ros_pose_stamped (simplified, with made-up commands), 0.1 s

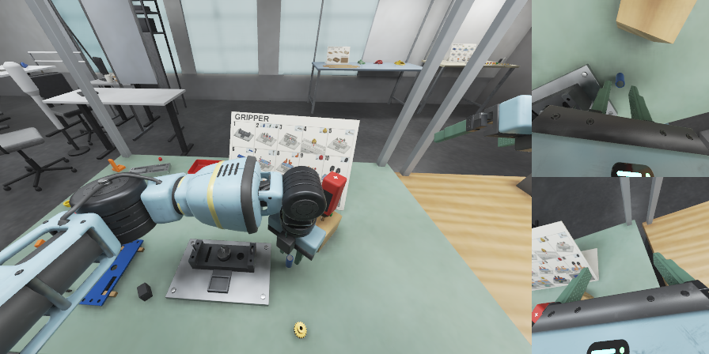R 517 -423 315, 71 -10 -70, -15 -99 0, 110. L 403 -62 65, 0 0 -100, -64 -77 0, 32. Base. Head 0 40. Camera 191 0 487, 76 0 -64, 0 -100 0
right_pose: {position: {x: 0.5171, y: -0.4231, z: 0.3151}, orientation: {x: 0.919, y: -0.068, z: 0.387, w: 0.027}}
right_gripper: {position: 0.1100}
left_pose: {position: {x: 0.4027, y: -0.0617, z: 0.0652}, orientation: {x: 0.939, y: -0.343, z: -0.002, w: 0.001}}
left_gripper: {position: 0.0320}
base: {forward: 0.0000, left: 0.0000, turn_left: 0.000}
head: {pan: -0.001, tilt: 0.701}

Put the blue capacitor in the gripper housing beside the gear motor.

right_pose: {position: {x: 0.5173, y: -0.4230, z: 0.3150}, orientation: {x: 0.919, y: -0.068, z: 0.387, w: 0.027}}
left_pose: {position: {x: 0.4034, y: -0.0611, z: 0.0440}, orientation: {x: 0.940, y: -0.342, z: -0.001, w: 0.001}}
head: {pan: 0.001, tilt: 0.702}
